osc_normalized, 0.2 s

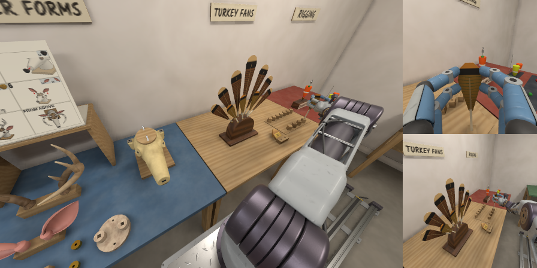R 597 -910 191, 76 -65 0, -65 -76 0, 34, tips 19 -25 146, 18 25 146, -18 25 146, -18 -25 146. Base. Camera 276 147 590, 65 -38 -65, -51 -86 0

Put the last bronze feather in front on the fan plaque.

[0.018, 0.072, 0.158, 0.020, -0.015, 0.028, 0.69, 0.000, 0.000, 0.000, 0.000, 0.000, 0.000, 0.000, 0.000, 0.000, 0.000, 0.000, 0.000, 0.000, 0.000, 0.000]
